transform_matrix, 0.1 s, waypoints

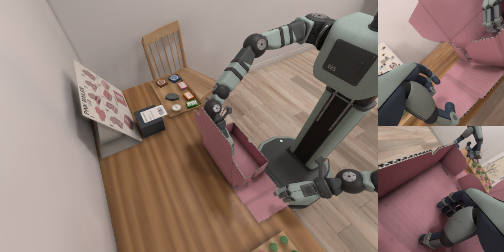R 596 -44 815, 1 0 -100, -1 100 0, 54, tips 13 5 105, 18 72 105, 3 72 105, -10 73 103. L 542 216 843, 25 -30 -92, -92 21 -32, 25, tips 13 -13 92, 14 -65 91, 5 -37 62, -8 -34 55. Base. Camera 907 317 1528, -25 -60 -76, -89 45 -6
right matrix: -1.000 -0.009 0.010 0.596 -0.009 1.000 0.000 -0.044 -0.010 0.000 -1.000 0.815; gripper: 0.054; thumb: 0.013 0.005 0.105; index: 0.018 0.072 0.105; middle: 0.003 0.072 0.105; ring: -0.010 0.073 0.103
left matrix: -0.288 -0.925 0.249 0.542 -0.932 0.210 -0.296 0.216 0.222 -0.318 -0.922 0.843; gripper: 0.025; thumb: 0.013 -0.013 0.092; index: 0.014 -0.065 0.091; middle: 0.005 -0.037 0.062; ring: -0.008 -0.034 0.055
base: 0.000 0.000 0.000

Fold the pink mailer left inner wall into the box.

right matrix: -1.000 -0.011 -0.004 0.593 -0.010 1.000 -0.004 -0.046 0.004 -0.004 -1.000 0.803; gripper: 0.013; thumb: 0.015 0.034 0.100; index: 0.017 0.057 0.105; middle: 0.004 0.064 0.104
left matrix: -0.339 -0.877 0.341 0.530 -0.935 0.272 -0.230 0.227 0.109 -0.397 -0.911 0.838; gripper: 0.028; thumb: 0.013 -0.011 0.091; index: 0.013 -0.067 0.091; middle: 0.005 -0.036 0.062; ring: -0.008 -0.033 0.055
